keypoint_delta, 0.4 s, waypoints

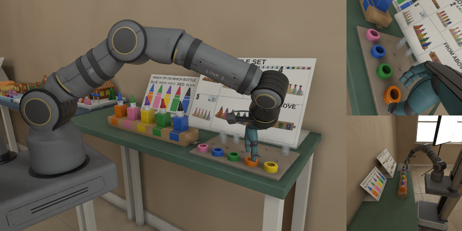R 199 287 613, 0 100 0, 16 0 99, 43, tips 12 11 104, 20 67 106, 5 67 105. Base. Camera 329, -1 28 96, 100 4 0

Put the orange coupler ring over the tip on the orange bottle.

R500521501501501511497501487t501507500i500493500m500494500 B500500500
